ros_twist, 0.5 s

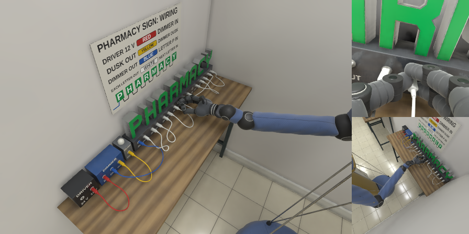R 842 -227 875, 97 1 -26, 5 -99 13, 0, tips 0 -7 174, 15 1 174, -15 16 179. Base. Camera 427 470 1608, 38 -58 -72, -83 -56 1

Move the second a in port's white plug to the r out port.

twist: {linear: {x: 0.006, y: 0.001, z: 0.000}, angular: {x: 0.00, y: 0.00, z: 0.00}}
gripper: {position: 0.000}
thumb: {thumb_x: 0.000, thumb_y: 0.000, thumb_z: 0.000}
index: {index_x: 0.000, index_y: 0.000, index_z: 0.000}
middle: {middle_x: 0.000, middle_y: 0.000, middle_z: 0.000}
cmd_vel: {linear: {x: 0.000, y: 0.000}, angular: {z: 0.000}}
